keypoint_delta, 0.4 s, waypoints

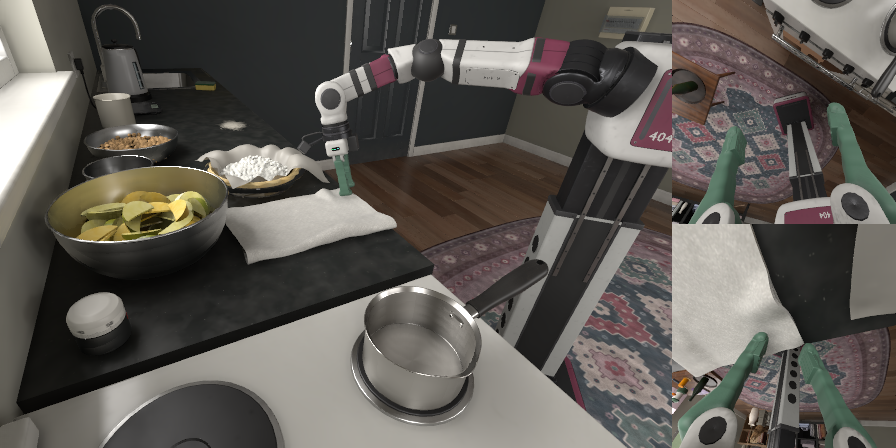R 45 373 794, 24 97 -10, 16 6 98, 40. L 516 91 238, 0 100 0, -96 0 30, 100. Camera 398, 3 52 85, 100 -5 0

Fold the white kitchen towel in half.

R501510505498497490497502490 L499500499
